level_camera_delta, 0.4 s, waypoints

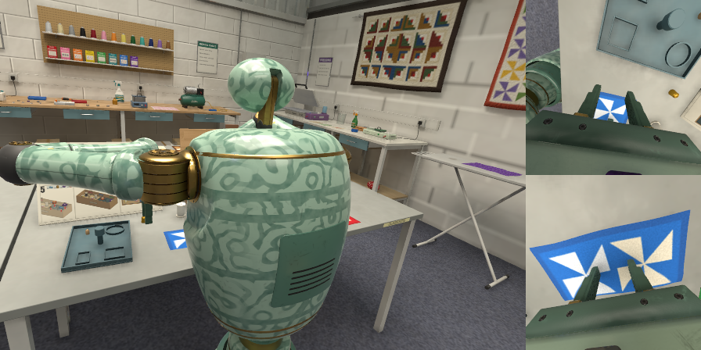R -166 547 951, 0 100 0, 89 0 46, 50. L -323 447 831, 0 100 1, -49 0 87, 44. Base. Camera 1368, 3 31 95, 99 -10 0

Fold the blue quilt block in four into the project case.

R500506500501500499500 L500500500501500501500 B500500500
